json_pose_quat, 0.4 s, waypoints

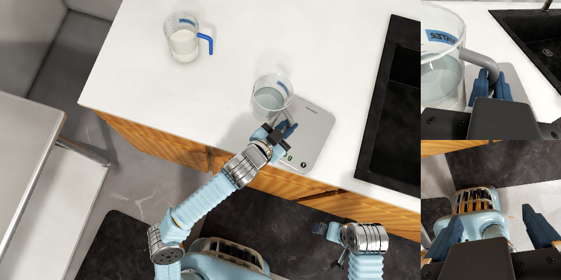R 425 -202 933, 0 0 -100, 0 -100 0, 94. L 667 25 1062, 81 -44 -38, -48 -88 -1, 13. Camera 358 150 1950, 22 8 -97, 31 -95 -1
{"right": {"position": [0.425, -0.202, 0.933], "rotation": [0.001, 1.000, 0.000, 0.000], "gripper": 0.094}, "left": {"position": [0.667, 0.025, 1.062], "rotation": [0.135, 0.803, -0.209, 0.541], "gripper": 0.013}}

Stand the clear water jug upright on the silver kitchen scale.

{"right": {"position": [0.424, -0.202, 0.933], "rotation": [0.000, 1.000, 0.000, 0.000]}, "left": {"position": [0.652, -0.075, 1.054], "rotation": [0.158, 0.790, -0.253, 0.536], "gripper": 0.000}}
